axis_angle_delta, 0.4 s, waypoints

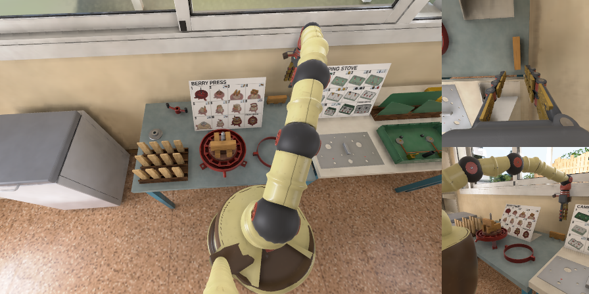R 668 -538 949, -1 1 -100, 95 -31 -1, 46. Base. Camera 40 159 1707, 43 -18 -88, -38 -93 0

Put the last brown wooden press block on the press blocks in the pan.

position: 0.6 -0.8 -9.1; rotation: -0.52 -0.61 -0.60 1.1
base: 0.0 0.0 0.0
